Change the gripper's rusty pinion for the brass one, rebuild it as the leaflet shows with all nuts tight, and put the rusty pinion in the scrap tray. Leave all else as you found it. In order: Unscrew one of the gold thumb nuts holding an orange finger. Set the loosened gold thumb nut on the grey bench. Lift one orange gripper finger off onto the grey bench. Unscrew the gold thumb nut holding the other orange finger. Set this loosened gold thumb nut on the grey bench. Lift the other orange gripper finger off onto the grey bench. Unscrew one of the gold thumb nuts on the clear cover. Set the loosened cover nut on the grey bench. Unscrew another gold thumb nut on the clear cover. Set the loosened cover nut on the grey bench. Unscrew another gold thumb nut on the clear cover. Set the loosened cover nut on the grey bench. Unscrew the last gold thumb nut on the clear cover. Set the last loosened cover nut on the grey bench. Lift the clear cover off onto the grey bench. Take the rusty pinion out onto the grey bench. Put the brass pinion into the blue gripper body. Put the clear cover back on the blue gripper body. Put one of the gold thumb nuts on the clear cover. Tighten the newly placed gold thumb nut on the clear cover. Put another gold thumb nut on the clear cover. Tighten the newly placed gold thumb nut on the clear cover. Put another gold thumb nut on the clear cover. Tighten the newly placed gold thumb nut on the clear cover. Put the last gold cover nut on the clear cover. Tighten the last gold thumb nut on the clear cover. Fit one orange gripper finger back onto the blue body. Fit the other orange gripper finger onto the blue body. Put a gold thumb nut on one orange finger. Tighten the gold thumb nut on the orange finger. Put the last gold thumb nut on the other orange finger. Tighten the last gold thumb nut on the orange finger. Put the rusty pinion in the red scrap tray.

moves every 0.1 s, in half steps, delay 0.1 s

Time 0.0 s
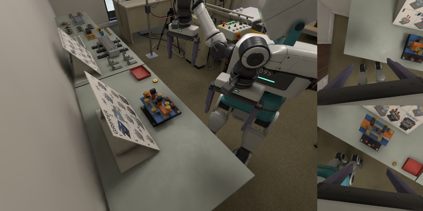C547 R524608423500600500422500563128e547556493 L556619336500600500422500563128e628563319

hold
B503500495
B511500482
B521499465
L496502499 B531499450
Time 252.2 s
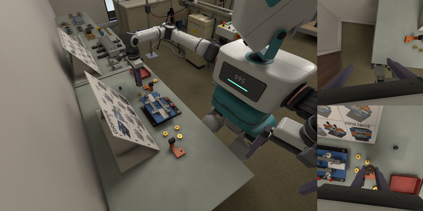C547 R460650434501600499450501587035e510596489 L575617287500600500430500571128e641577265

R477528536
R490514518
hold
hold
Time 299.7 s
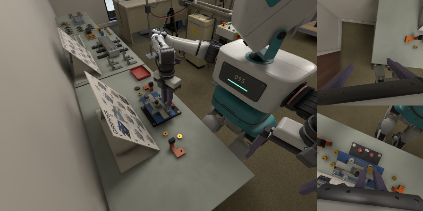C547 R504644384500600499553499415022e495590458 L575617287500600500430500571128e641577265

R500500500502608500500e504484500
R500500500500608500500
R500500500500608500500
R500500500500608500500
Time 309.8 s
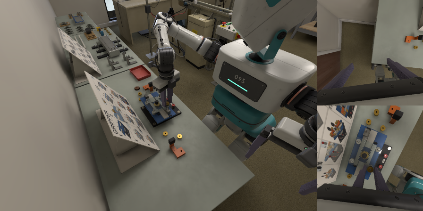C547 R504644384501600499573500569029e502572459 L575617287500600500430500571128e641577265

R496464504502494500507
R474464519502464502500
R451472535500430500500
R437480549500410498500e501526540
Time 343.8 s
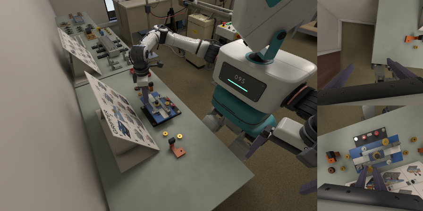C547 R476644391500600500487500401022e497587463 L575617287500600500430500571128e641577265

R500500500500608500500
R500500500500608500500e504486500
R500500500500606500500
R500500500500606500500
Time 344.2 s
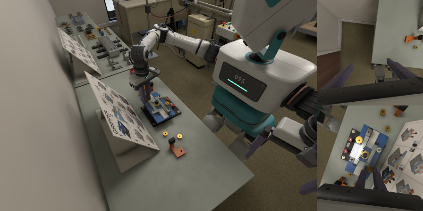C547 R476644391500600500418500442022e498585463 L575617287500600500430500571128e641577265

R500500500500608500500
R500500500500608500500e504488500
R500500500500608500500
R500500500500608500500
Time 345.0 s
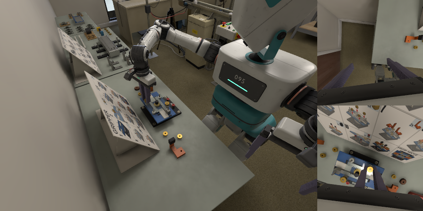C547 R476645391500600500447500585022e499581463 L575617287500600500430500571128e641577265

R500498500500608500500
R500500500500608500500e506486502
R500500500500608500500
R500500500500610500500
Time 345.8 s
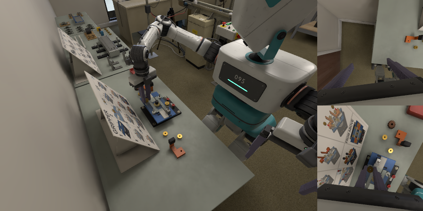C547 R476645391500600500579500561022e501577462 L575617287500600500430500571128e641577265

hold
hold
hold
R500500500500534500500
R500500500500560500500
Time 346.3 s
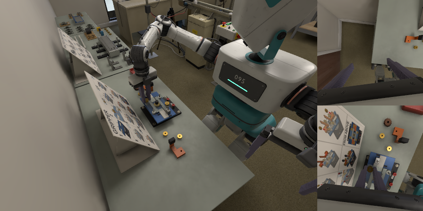C547 R476645391500600500585500552023e501576462 L575617287500600500430500571128e641577265

R500500500500544500500
R500500500500516500500
hold
hold
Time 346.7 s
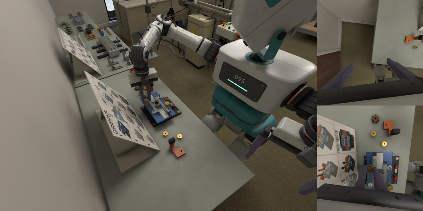C547 R476645391500600500594500535023e501576462 L575617287500600500430500571128e641577265

R500500500500502500510
R500500500500502500506
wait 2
R500488500
R500470500
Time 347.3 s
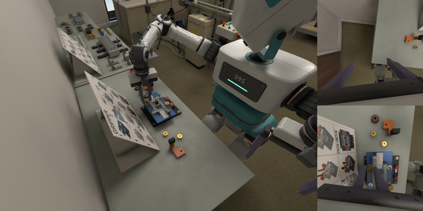C547 R476644391500600500594500535029e501576462 L575617287500600500430500571128e641577265

R506464488500482500507
R519472468500448500500e500484478
R527486453500422500500e495488464
R533494443500410500500e491496456
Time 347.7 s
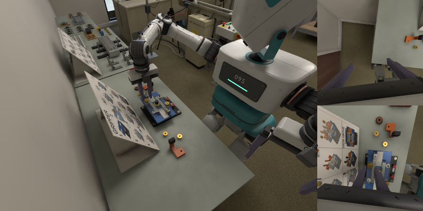C547 R479638387500600500582500558036e501573457 L575617287500600500430500571128e641577265

R535502441500404500500e489502450
R535504439500402500500e489504450
R535506439500404500500e491504448
R535508439500404500500e493506446
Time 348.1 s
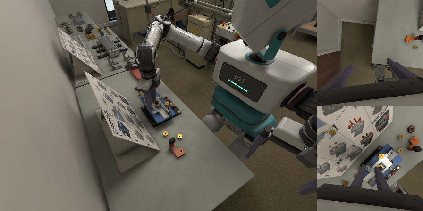C547 R487638373500600500523500597036e499573446 L575617287500600500430500571128e641577265

R533510439500404500500e493510446
R533512441500404500500e493514446
R533516441500402500500e495516446
R531520443498402500500e497518446
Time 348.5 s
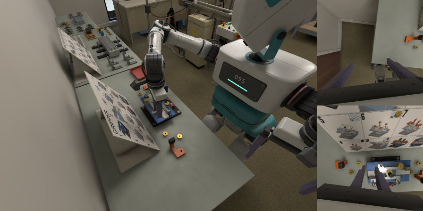C547 R495641359500600501444499583036e497576433 L575617287500600500430500571128e641577265

R527530453498404500500e497524456
R519544466500404500500e495530468
R510554480500406500500e490536480
R506560490500412500500e488540494
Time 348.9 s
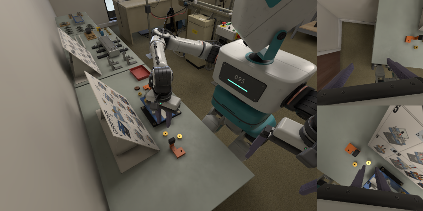C547 R499648351500600500405500532036e496583425 L575617287500600500430500571128e641577265

R504552496500428500500e492530496
R502536498498450500500
R500520498498470500500
R500508500500488500500
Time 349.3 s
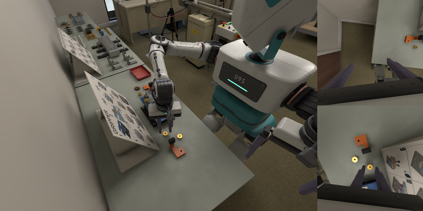C547 R500658350500600500401500485036e495588425 L575617287500600500430500571128e641577265

hold
R500500500
hold
R498506500
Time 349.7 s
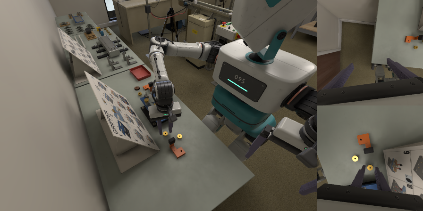C547 R500659350500600500402500482036e495588425 L575617287500600500430500571128e641577265

R500518500
R500526500
R500528500
R500520500
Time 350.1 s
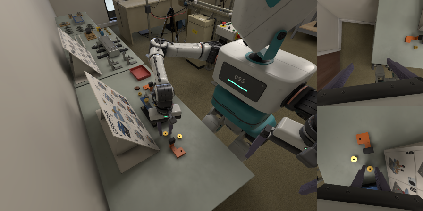C547 R500663350500600500402500482036e494590425 L575617287500600500430500571128e641577265

R500510500
hold
hold
R500500500500500500464
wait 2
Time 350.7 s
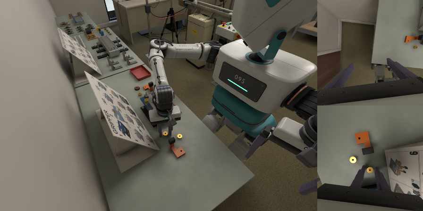C547 R500665350500600500402500482036e494591425 L575617287500600500430500571128e641577265

hold
hold
hold
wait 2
R500480500
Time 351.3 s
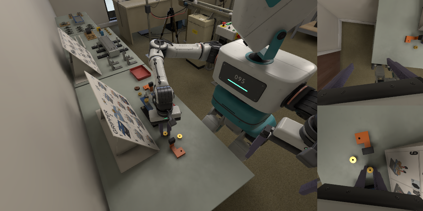C547 R500665350500600500402500482023e494591425 L575617287500600500430500571128e641577265

R500460500500494500500
R500448502500462500500
R498446502500428500500e504480506
R498440502500408500500e506476502
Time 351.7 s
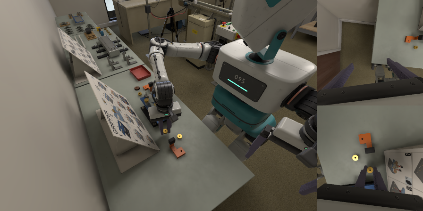C547 R500656350500600500407500463023e495587425 L575617287500600500430500571128e641577265

R498438504500400500500e504482502
R494444512500398500500e502488508
R485454524500398500500e500492518
R479466538500398502500e495500532
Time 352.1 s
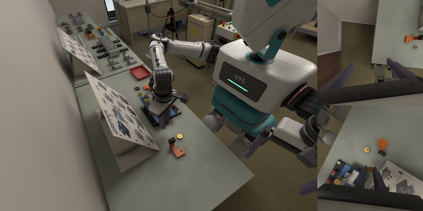C547 R498642353500600500466500406023e495584428 L575617287500600500430500571128e641578265

R473474547500396502500e493506542
R471480553502396500500e493508544
R469482553502398500500e495508544
R469488553500398500500e495514546
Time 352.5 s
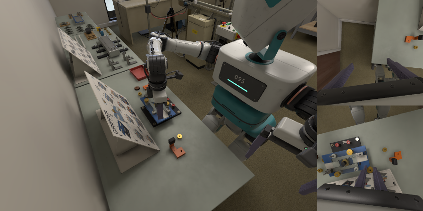C547 R493638362500600500533500406023e494586438 L575617287500600500430500571128e641577265

R471496551500402500500e497514546
R477504542502418500500
R483510530502438500500
R490514516500466500500
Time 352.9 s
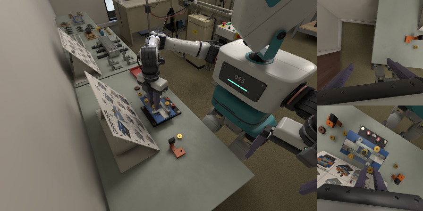C547 R487637372500600500585500447023e493589446 L575617287500600500430500571128e641577265

R496516506500488500500
R500510500
hold
hold
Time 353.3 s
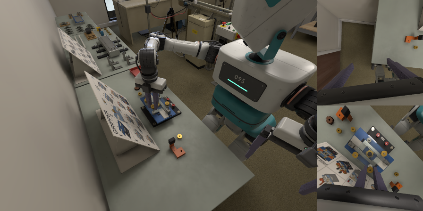C547 R486640374500600500590500456023e493591446 L575617287500600500430500571128e641577265

hold
R500504500
R500510500
R500514500
R500516500
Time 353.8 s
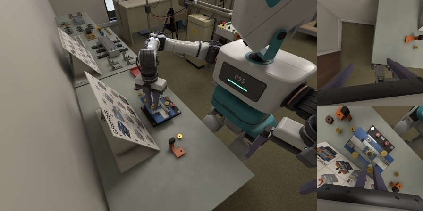C547 R486642374500600500590500455023e493592447 L575617287500600500430500571128e641577265

R500516500
R500514500
R502508500
R500504500
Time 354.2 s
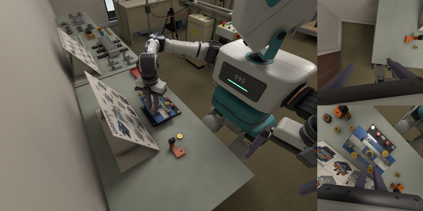C547 R486645374500600500590500455023e493593447 L575617287500600500430500571128e641577265

hold
hold
R500502500500546500500
R500502500500592500500e502490502
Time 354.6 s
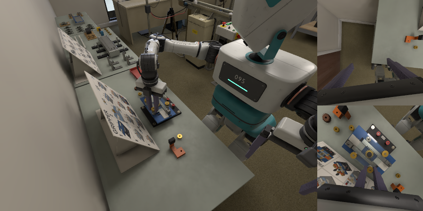C547 R486645374500600500583500444023e493593447 L575617287500600500430500571128e641577265

R500502500500606500500
R500502500500608500500
R500502500500608500500e502492502
R500502500500608500500
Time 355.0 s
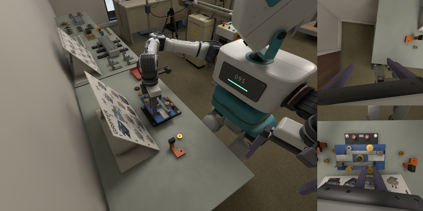C547 R486645374500600500516500401023e493591447 L575617287500600500430500571128e641577265

R500502500500608500500e502490500
R500502500500608500500
R500500500500608500500e504486504
R500500500500608500500
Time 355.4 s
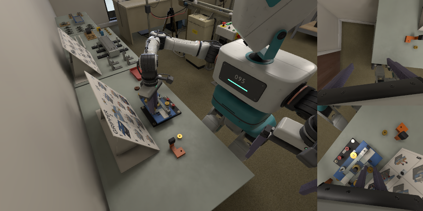C547 R486645374500600500439500421023e494588448 L575617287500600500430500571128e641577265

R500500500500608500500
R500500500500608500500
R500500500500608500500e504486502
R500500502500608500500
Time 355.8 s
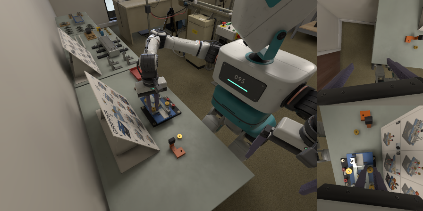C547 R486645374500600500400500491023e494586448 L575617287500600500430500571128e641577265

R500500502500608500500
R500500500500608500500e504488502
R500500500500608500500
R500500500500608500500
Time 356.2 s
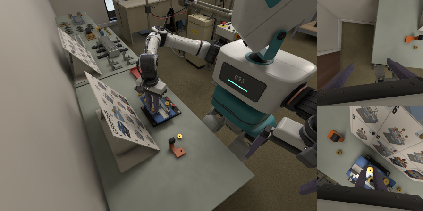C547 R486645374500600500426500567023e495584448 L575617287500600500430500571128e641578265

R500500500500608500500e504486502
R500500500500608500500
R500500500500606500500
R500500500500606500500e506484502
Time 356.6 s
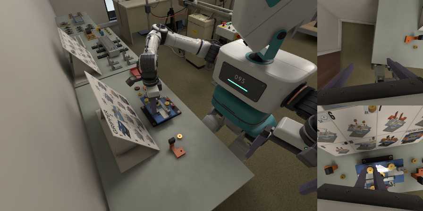C547 R486645374500600500497500600023e496582448 L575617287500600500430500571128e641577265

R500500500500608500500
R500500500500608500500
R500500500500608500500e506486502
R500500500500602500510
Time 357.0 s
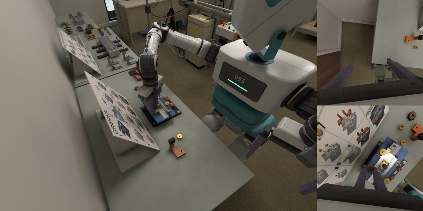C547 R486645374500600500578500563023e497578448 L575617287500600500430500571128e641577265

R500500500500564500506
R500500500500522500500
hold
hold
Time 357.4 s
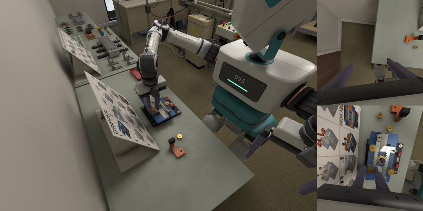C547 R486645374500600500588500547029e497577448 L575617287500600500430500571128e641577265

hold
R500500500500492500500
R500500500500452500500
R500500500500408500500e496510502
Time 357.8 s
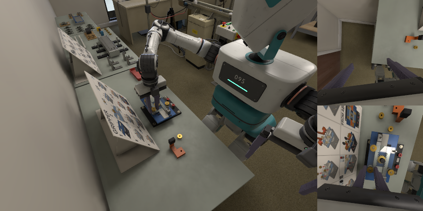C547 R486645374500600500580500560029e497578448 L575617287500600500430500571128e641577265

R500502502500390500500
R500500500500386500500
R500500500500386500500e496512500
R500500500500386500500
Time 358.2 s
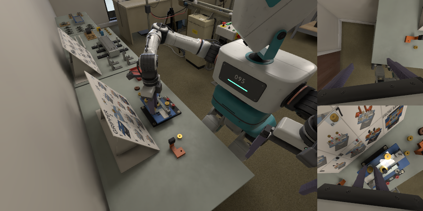C547 R486645374500600500507500600029e496581448 L575617287500600500430500571128e641577265

R500500500500384502500
R500500500500384502500e496510498
R500500500502386500500
R500500500502386500500
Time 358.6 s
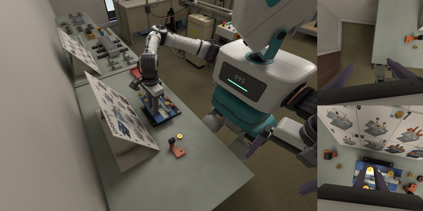C547 R486645374500600500428500570029e495584448 L575617287500600500430500571128e641577265

R500502500500386500500e498510500
R500500500500386500500
R500498500500386500500
R500500500500386500500e496510498
